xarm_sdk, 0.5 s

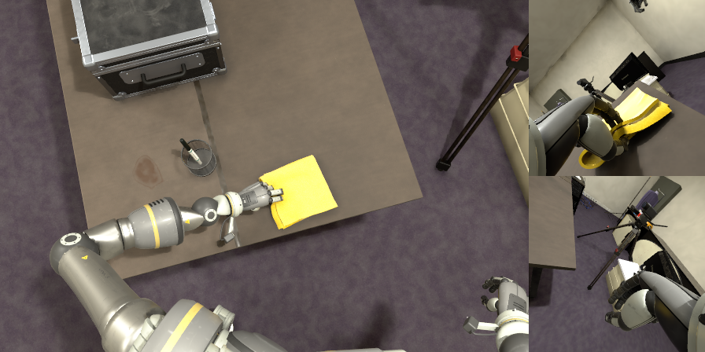R 630 -305 254, 0 0 -100, 100 0 0, 11, tips 12 28 105, 20 51 105, 5 51 105, -8 34 55, -18 33 50. L 611 193 24, 38 -33 -86, -66 55 -51, 20, tips 14 -25 102, 19 -57 104, 5 -59 103, -8 -34 54, -18 -32 49. Camera 451 115 1181, 17 11 -98, 50 -87 -1
right.set_servo_cartesian([629.7, -305.5, 253.7, -179.8, -0.1, 90.2])
right.set_gripper_position(115)
right.move_thumb(12.3, 27.6, 104.7)
right.move_index(20.1, 51.2, 105.4)
right.move_middle(5.0, 50.9, 105.1)
right.move_ring(-8.1, 34.2, 55.0)
right.move_little(-17.9, 32.9, 50.2)
left.set_servo_cartesian([611.1, 192.8, 24.1, -149.5, -0.5, -130.3])
left.set_gripper_position(215)
left.move_thumb(13.5, -25.2, 102.4)
left.move_index(19.2, -57.5, 104.1)
left.move_middle(5.0, -58.7, 103.4)
left.move_ring(-8.0, -33.8, 54.2)
left.move_little(-17.8, -32.5, 48.9)

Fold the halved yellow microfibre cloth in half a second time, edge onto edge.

right.set_gripper_position(116)
right.move_thumb(12.3, 27.4, 104.8)
right.move_index(20.1, 51.4, 105.4)
right.move_middle(5.0, 51.0, 105.0)
right.move_ring(-8.1, 34.2, 55.1)
right.move_little(-17.7, 32.3, 50.3)
left.set_servo_cartesian([613.6, 197.2, 26.3, -155.2, -0.1, -129.3])
left.set_gripper_position(0)
left.move_thumb(15.4, -48.4, 94.2)
left.move_index(18.0, -41.4, 100.6)
left.move_middle(4.6, -44.2, 99.5)
left.move_ring(-7.9, -33.8, 50.2)
left.move_little(-17.0, -33.1, 46.0)
